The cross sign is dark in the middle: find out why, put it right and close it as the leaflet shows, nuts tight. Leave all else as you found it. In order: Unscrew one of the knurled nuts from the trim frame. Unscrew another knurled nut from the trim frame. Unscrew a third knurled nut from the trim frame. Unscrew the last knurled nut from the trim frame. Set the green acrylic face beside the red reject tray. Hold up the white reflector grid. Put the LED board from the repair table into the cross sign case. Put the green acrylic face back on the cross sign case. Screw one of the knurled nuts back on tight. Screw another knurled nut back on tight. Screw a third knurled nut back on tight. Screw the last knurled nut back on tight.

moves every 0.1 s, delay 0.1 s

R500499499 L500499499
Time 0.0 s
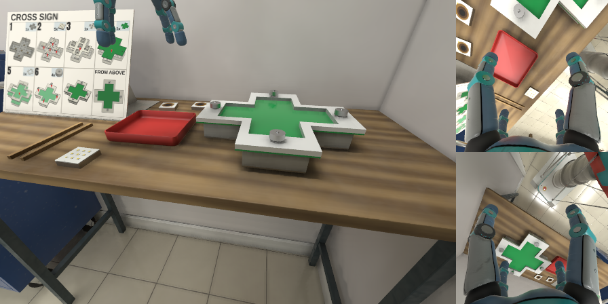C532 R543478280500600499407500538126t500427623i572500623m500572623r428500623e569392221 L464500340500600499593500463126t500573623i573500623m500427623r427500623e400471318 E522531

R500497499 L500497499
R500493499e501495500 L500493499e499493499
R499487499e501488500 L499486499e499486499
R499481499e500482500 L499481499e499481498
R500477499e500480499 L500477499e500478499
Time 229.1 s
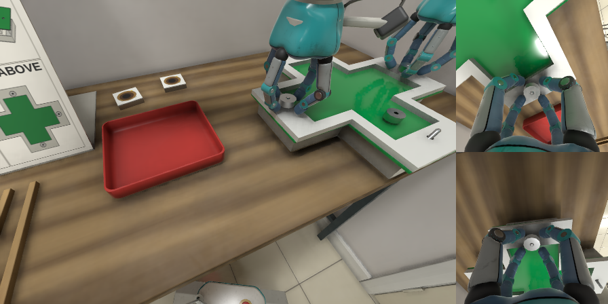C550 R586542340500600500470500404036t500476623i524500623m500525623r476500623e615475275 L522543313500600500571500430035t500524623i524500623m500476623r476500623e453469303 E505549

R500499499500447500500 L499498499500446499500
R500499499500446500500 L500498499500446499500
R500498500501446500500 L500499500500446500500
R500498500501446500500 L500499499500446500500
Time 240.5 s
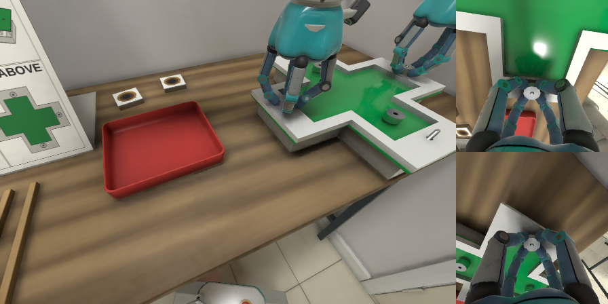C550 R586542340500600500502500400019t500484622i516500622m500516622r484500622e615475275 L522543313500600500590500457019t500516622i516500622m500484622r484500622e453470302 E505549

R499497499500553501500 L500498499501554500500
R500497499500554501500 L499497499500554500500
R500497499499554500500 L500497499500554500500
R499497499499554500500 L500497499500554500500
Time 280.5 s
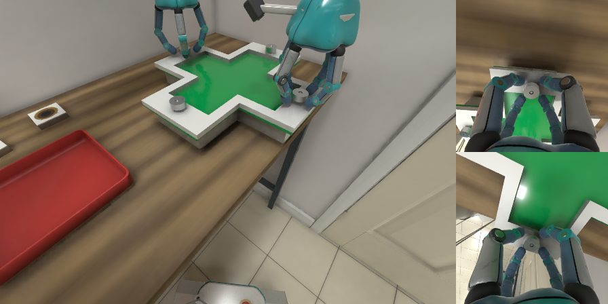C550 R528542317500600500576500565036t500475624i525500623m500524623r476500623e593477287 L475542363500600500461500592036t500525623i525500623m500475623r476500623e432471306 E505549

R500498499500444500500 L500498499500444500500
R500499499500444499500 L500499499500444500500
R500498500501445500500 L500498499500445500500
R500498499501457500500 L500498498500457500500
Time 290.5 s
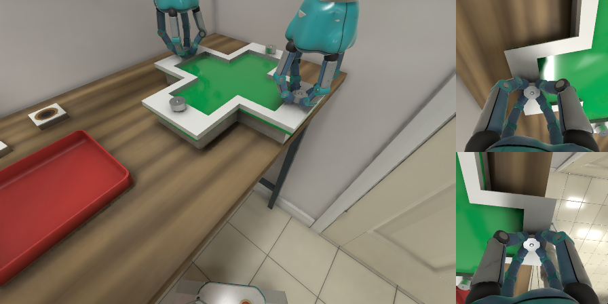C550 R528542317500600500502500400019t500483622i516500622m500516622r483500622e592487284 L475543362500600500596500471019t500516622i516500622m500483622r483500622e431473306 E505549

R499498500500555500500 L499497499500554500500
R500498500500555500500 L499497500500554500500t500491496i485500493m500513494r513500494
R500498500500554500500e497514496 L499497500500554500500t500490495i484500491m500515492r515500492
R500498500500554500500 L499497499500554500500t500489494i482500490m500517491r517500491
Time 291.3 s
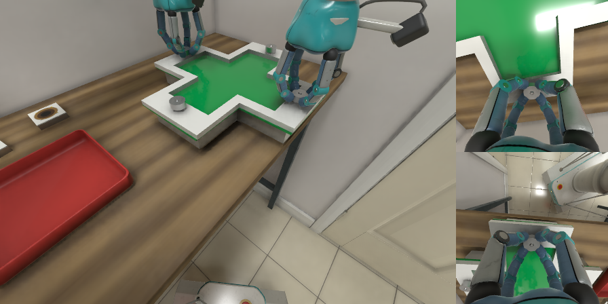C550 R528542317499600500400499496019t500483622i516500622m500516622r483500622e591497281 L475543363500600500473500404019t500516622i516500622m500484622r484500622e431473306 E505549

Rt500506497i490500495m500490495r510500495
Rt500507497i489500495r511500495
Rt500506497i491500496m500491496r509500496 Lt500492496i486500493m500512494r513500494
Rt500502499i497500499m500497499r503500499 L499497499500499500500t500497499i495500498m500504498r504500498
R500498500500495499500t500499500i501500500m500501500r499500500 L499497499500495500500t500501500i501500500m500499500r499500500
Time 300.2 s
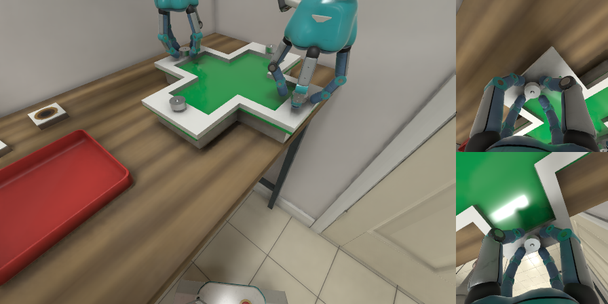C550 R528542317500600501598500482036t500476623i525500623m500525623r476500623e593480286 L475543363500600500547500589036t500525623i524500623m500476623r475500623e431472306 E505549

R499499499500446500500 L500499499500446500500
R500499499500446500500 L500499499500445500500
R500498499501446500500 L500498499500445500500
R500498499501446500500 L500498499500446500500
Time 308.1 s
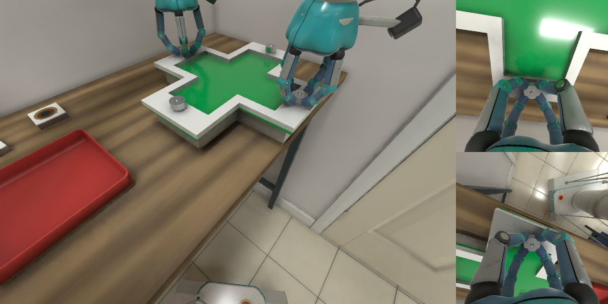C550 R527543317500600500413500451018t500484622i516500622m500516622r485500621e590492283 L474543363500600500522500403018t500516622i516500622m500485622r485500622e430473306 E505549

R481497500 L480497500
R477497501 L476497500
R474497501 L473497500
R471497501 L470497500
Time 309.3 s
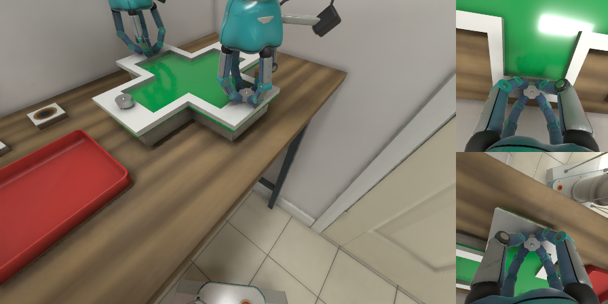C550 R505542318501600500413500451018t500484622i517500622m500516622r485500621e569491287 L452543364501600500522500402018t500516622i516500622m500485622r485500621e412472305 E505549

hold
hold
R500498499500500500500 L500498499500500500500
hold
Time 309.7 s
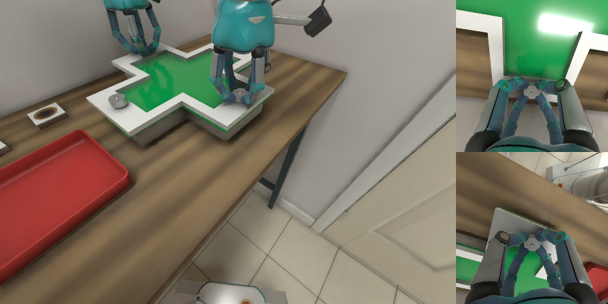C550 R503542318500600500413500450018t500484622i516500622m500516622r485500621e569491288 L451543364500600500522500403018t500516622i516500622m500485622r485500622e412472305 E505549

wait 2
Rt500523485i470500478m500469477r528500481 Lt500476484i467501474m501533475r532501476
Rt500510495i486500493m500485493r513500494 Lt500489495i484500492m500516492r515500492
Rt500499500i500500501m500500501r500500501 Lt500501500i500500501m500500501r500500501
Rt500498500i502500500m500502500r499500500 Lt500502500i502500500m500499500r499500500
R500499499t500497499i502500499m500503499r498500499 Lt500503499i502500499m500498499r498500499
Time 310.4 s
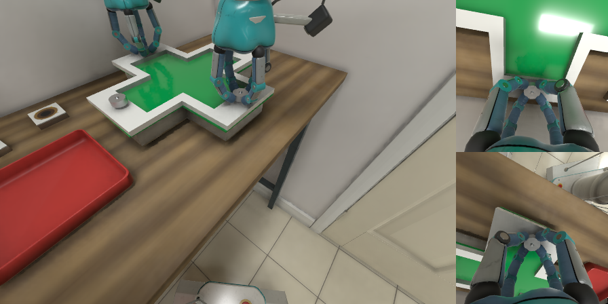C550 R503542318500600500413500450022t500482623i518500623m500517623r483500622e569491288 L451543365501600500523500403021t500518622i517500623m500483623r483500623e413472305 E505549

Rt500497499i503500499m500503499r497500499 Lt500503499i503500499m500497499r497500499
Rt500489500i511500500m500511500r488500500 Lt500511500i511500500m500488500r488500500
Rt500483501i518500501m500517501r481500501 Lt500516501i519500500m500481500r482500501
Ri515500501r485500501 Li515500501m500484501
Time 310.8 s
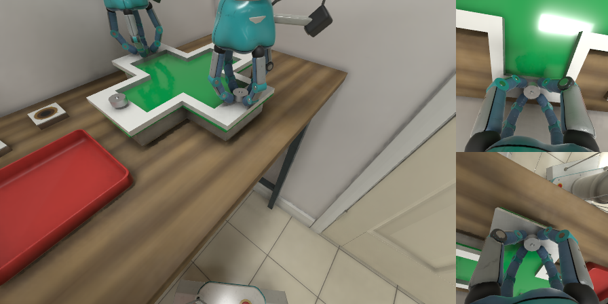C550 R503542318500600500413500451037t500474622i525500622m500524622r476500622e569491288 L451543364501600500522500403036t500526622i524500622m500476622r476500622e413472305 E505549

Rr491500501
hold
Rm500502500
Rr499500500 Lt500501500
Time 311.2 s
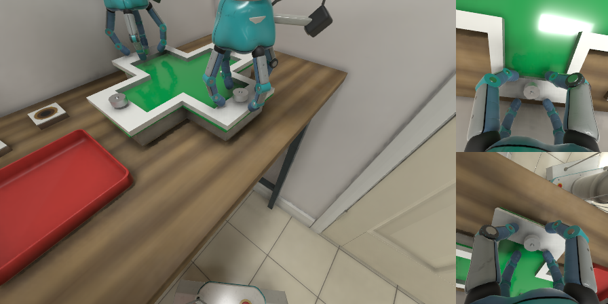C550 R503542318500600500413500451059t500463623i537500623m500536623r464500623e569491288 L451543364501600500522500402059t500536623i536500623m500463623r464500623e413472305 E505549

R499498500 L498498499500501500500
R498497500501501500500 L497497499
R498489500 L497490498500501501500
R499479499500501501500 L499482498
R501469498 L500473499
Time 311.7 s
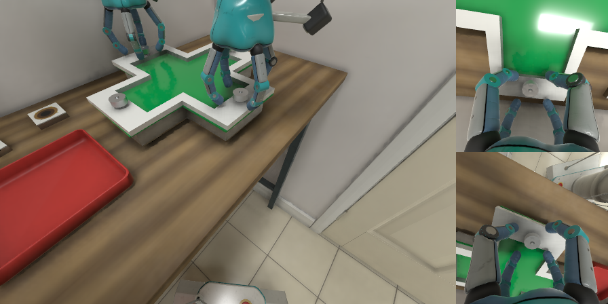C550 R503540319500600500413500451060t500463623i537500623m500536623r464500623e569489288 L450540364500600500521500402060t500537623i536500623m500463623r464500623e411469305 E505549

R502464497 L500469498
R507465493 L500467495
R514469486e518481504 L501469489
R523475478e531478502 L502472479
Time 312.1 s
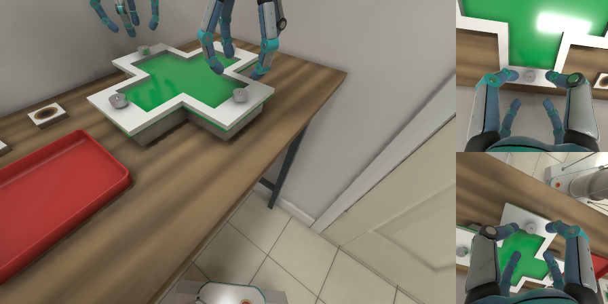C550 R505526316499600500412500452060t500463623i537500623m500536623r464500623e573482290 L450528363500600500521500402060t500537623i536500623m500463623r464500623e408462304 E505549

R530480472e538478499 L502476470
R533483468e539486495 L502479464
R533483468500500500500e539487492 L503481462500500500500
R531484470e536483491 L503483465
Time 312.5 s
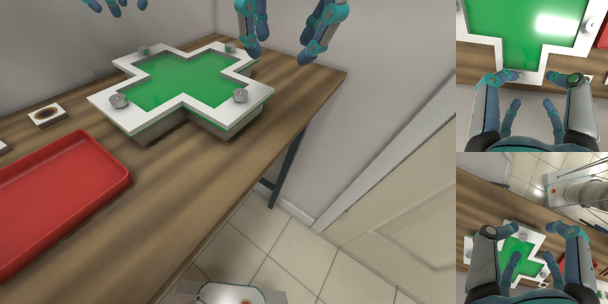C550 R518518305500600500412500452060t500463623i537500623m500536623r464500623e590474288 L451519350500600500521500402060t500537623i536500623m500463623r464500623e397456300 E505549

R528486474e529482491 L503485470
R522489479e521490492 L502488476
R516491484 L501491482
R509495491 L500495489
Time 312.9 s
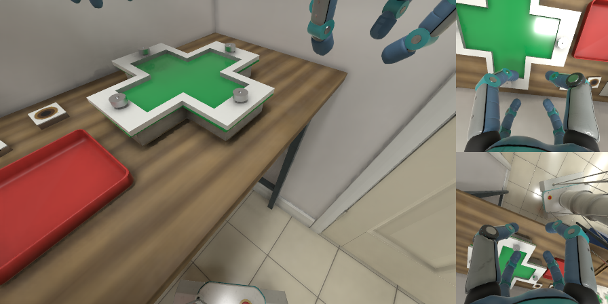C550 R529513294500600501412500452060t500463623i537500623m500536623r464500623e601469285 L452513338500600500521500402060t500537623i536500623m500463623r464500623e392452297 E505549

R503497496 L500497496
hold
hold
hold
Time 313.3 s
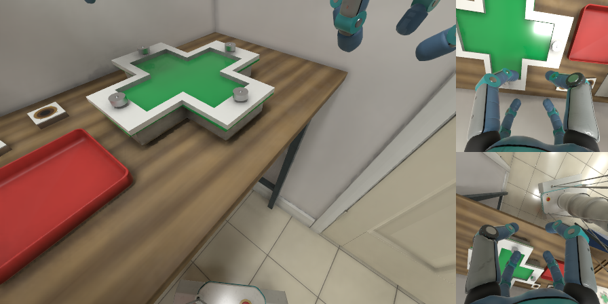C550 R530512293500600500412500452060t500463623i537500623m500536623r463500623e602469284 L452512337500600500521500402060t500537623i536500623m500463623r464500623e391452297 E505549

hold
hold
hold
hold
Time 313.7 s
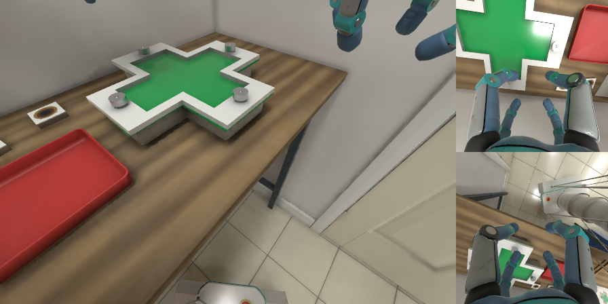C550 R530512293500600500412500452060t500463623i537500623m500536623r464500623e601469284 L452512337500600500521500402060t500537623i536500623m500463623r464500623e391452297 E505549

R500499499
hold
hold
hold
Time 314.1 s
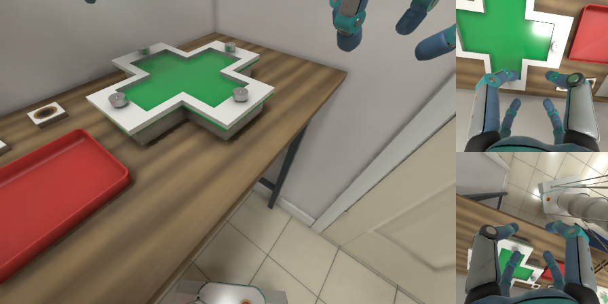C550 R530512293500600500412500452060t500463623i537500623m500536623r464500623e601469284 L452512337500600500521500402060t500537623i536500623m500463623r464500623e391452297 E505549

done
